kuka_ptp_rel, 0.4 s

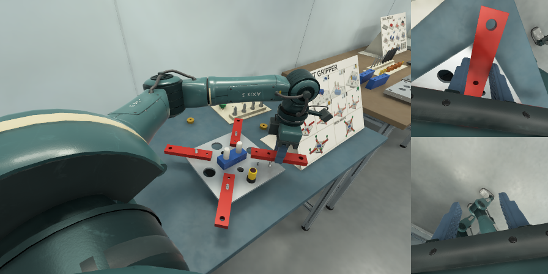R joints 98 97 -94 124 -89 93 -110, 310 -421 167, 0 0 -100, -68 -73 0, 60. L joints 74 45 -74 90 -101 95 -9, 508 243 116, 0 0 -100, -79 -61 0, 31. Torso joints 406. Base. Head 50 40. Camera 84 65 524, 49 59 -64, 76 -64 0

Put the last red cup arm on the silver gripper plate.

L: PTP_REL {A1 0.13, A2 -0.90, A3 -0.14, A4 -0.88, A5 -0.15, A6 -0.04, A7 -0.50}
L: GRIP(0.1)
